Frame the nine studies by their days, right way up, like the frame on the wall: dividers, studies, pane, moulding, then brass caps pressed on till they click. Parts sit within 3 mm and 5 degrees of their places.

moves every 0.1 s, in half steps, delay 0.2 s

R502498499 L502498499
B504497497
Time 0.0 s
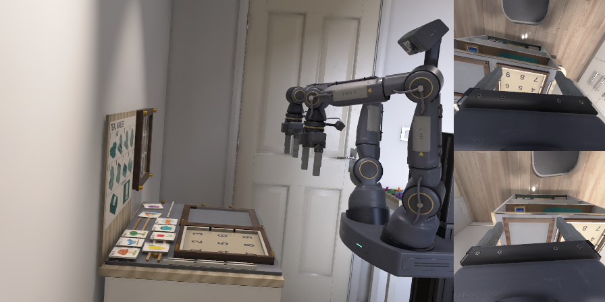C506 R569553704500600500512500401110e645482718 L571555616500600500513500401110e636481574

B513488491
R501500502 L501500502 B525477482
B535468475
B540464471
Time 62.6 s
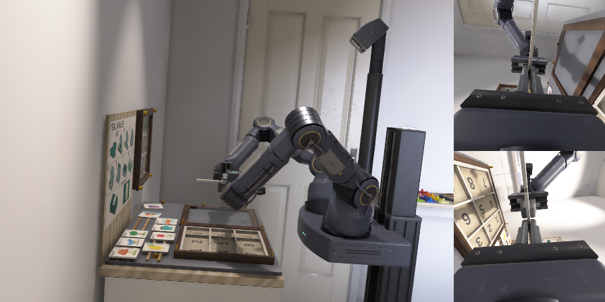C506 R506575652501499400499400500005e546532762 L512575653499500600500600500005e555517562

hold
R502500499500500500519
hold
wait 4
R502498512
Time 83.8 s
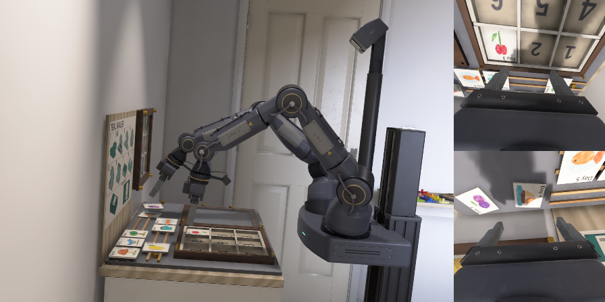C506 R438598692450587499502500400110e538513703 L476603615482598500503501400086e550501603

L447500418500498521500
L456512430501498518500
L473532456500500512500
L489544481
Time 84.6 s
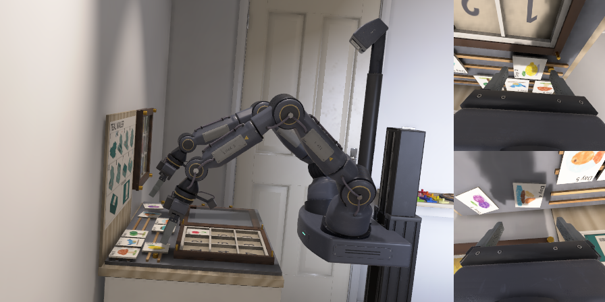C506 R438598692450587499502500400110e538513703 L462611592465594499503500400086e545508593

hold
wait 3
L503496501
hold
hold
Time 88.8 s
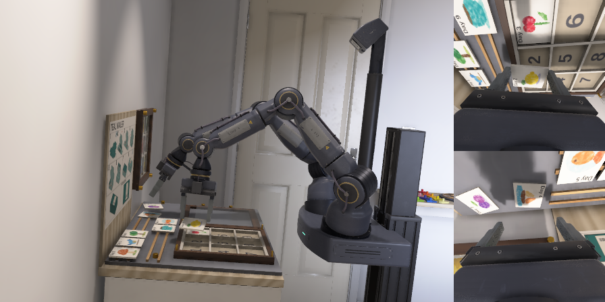C506 R438598692450587499502500400110e538513703 L484603620498598482600501495076e552504634

L502522499
hold
hold
hold
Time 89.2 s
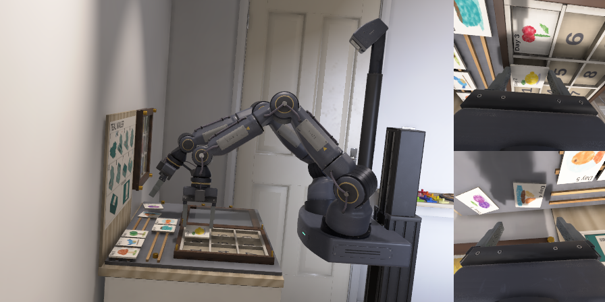C506 R438598692450587499502500400110e538513703 L486609622501599483600500502076e550506635

hold
hold
L502500499
hold
hold
L502498499
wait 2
L502502499
L504508500503500501500
L504518500
L502520499
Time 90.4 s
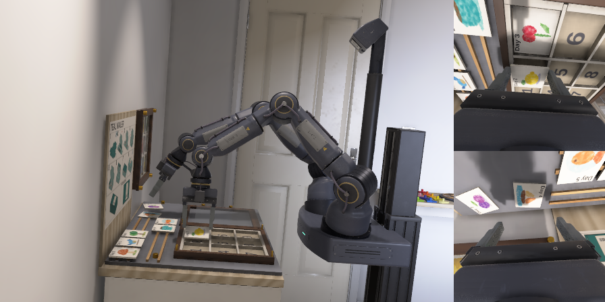C506 R438598692450587499502500400110e538513703 L485610622500599484600500502076e550506635

L502518499
L503510501
L503504501
hold
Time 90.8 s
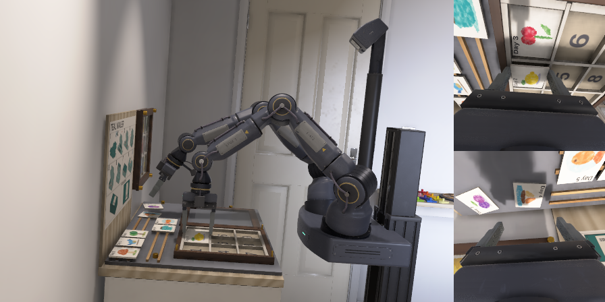C506 R438598692450587499502500400110e538513703 L486614621500599485600500502076e548508635

hold
L502498499500500500510
L502498499500500500505
hold
hold
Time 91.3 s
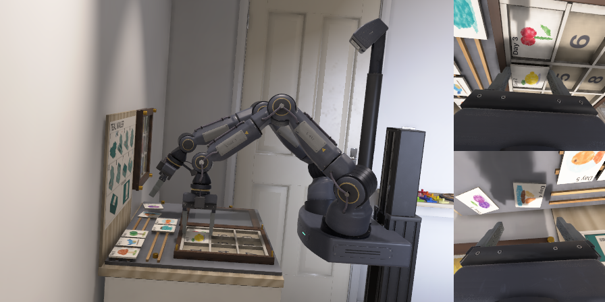C506 R438598692450587499502500400110e538513703 L486614622500599485600500502078e548508635

hold
hold
R505498502 L503496501
R523498508501500493500 L503484501
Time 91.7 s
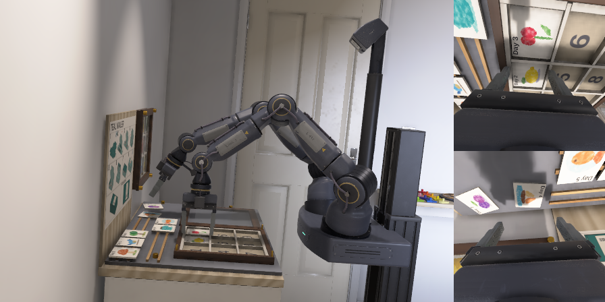C506 R438598692450587499502500400110e538513703 L486614622500599485600500502081e548508635

R546498516500500484500 L502468499
R574498525500500475500 L500456500
R592498533500500468500 L497454504500500500504
R603498536500500463500 L480460521503500501500
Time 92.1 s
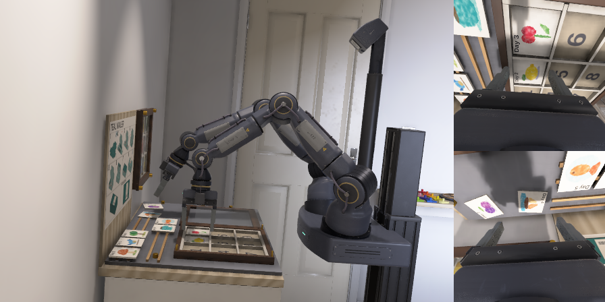C506 R446598695459591499502500400110e541510705 L486609622500599485600500502081e550505634

R606498537500500463500 L460470539507500501500
R604498538500500463500 L442488556509500500500
R600498535501500465500 L433498565510500501500
R585496528501500469500 L429504570512500500500
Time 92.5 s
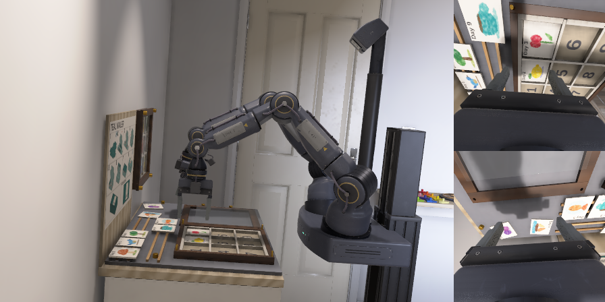C506 R465597703480598499502499400110e545504710 L480603627500599488600500502085e550506634

R565496521501500477500 L429506570512500500500
R535498513501500486500 L430508567512500500500
R514500504 L434510562510500501500
L453526543508500502500
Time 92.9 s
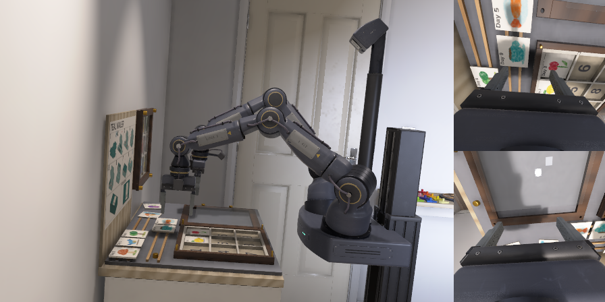C506 R480597708499600499502499400110e549500714 L464604641501600495600500502085e540519635

L474542524
L491544509
L499534503
L502518499
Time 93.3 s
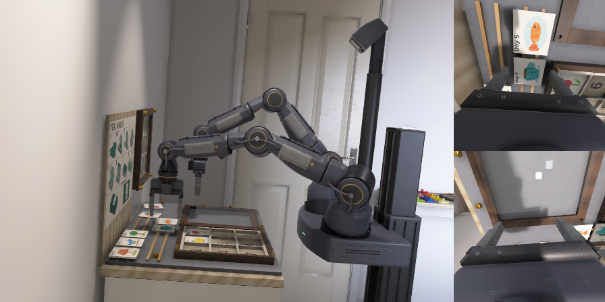C506 R480597708500600500502500400110e549500714 L455611650500600499600500502085e531537636

hold
hold
hold
hold
L503510498
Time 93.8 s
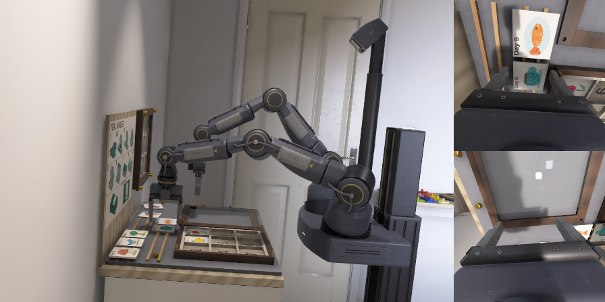C506 R480597708500600500502500400110e549500714 L455614650500600500600500502085e531538636

L504520500502500499500
L504522500
L502514499
L502508499
hold
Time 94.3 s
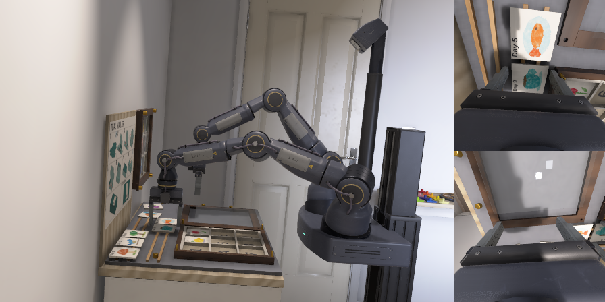C506 R480597708500600500502500400110e549500714 L455618650500600500600500502085e530540636

hold
hold
L503498498500500500487
hold
hold
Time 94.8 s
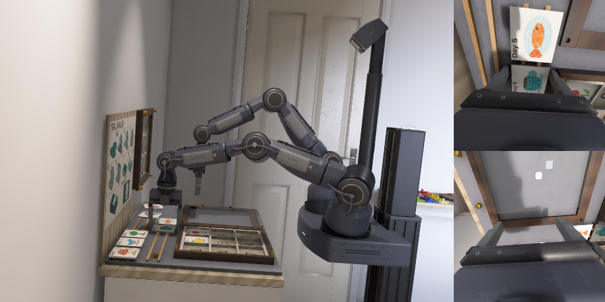C506 R480597708500600500502500400110e549500714 L455618650500600500600500502085e530540636

hold
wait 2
L503490498
L503474498
L503458501
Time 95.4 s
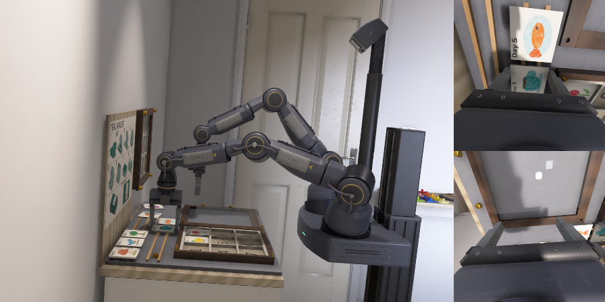C506 R480597708500600500502500400110e549500714 L455618649500600500600500502076e530540636

L503448501
L515442498
L540444494504500500500
L567456492507500501500
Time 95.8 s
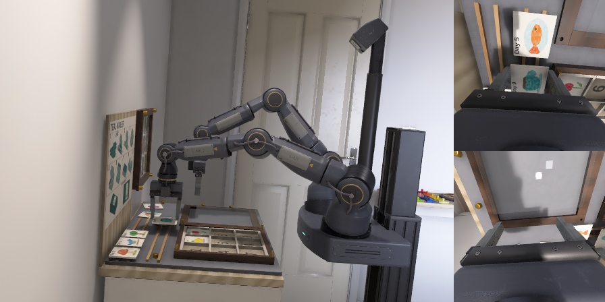C506 R480597708500600500502500400110e549500714 L456608650500600500600500502076e532534635

L586474490512500500500e558396497
L600490490512500500500
L608498488512500498500
L613498489512500498500
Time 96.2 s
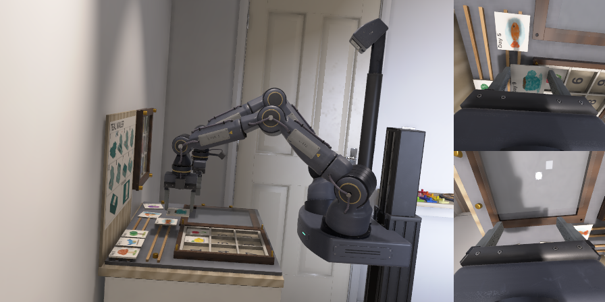C506 R480597708500600500502500400110e549500714 L472602648499600508600501502076e544512635

L618496486513500499500
L619496488513500499500
L619496488513500499500
L615496488512500498500
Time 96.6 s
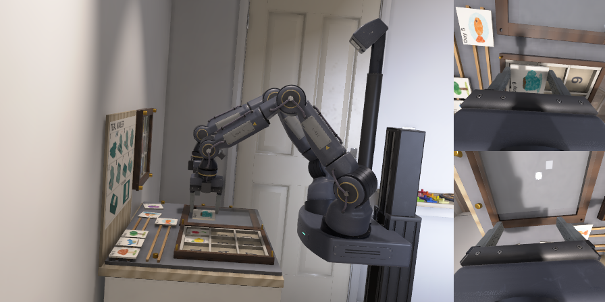C506 R480597708500600500502500400110e549500714 L496602646499598517600501502076e558496627

L617496487514500497500
L610500488512500498500
L593512489511500499500
R503498501 L571526492509500500500
